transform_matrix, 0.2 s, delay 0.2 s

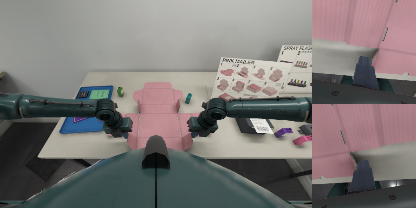R 363 -176 59, 0 17 -99, 1 -99 -17, 0. L 360 141 59, 0 -17 -99, 1 -99 17, 0. Base. Head 0 50. Camera 106 0 597, 64 0 -77, 0 -100 0
right matrix: 1.000 0.011 -0.003 0.363 0.011 -0.986 0.167 -0.176 -0.001 -0.167 -0.986 0.059; gripper: 0.000
left matrix: 1.000 0.012 -0.001 0.360 0.012 -0.986 -0.166 0.141 -0.003 0.166 -0.986 0.059; gripper: 0.000
base: 0.000 0.000 0.000
head: 0.000 0.872

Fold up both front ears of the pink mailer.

right matrix: 1.000 0.011 -0.004 0.362 0.012 -0.966 0.259 -0.126 -0.001 -0.259 -0.966 0.056
left matrix: 1.000 0.010 0.006 0.361 0.011 -0.965 -0.260 0.089 0.003 0.260 -0.966 0.056
head: 0.002 0.872
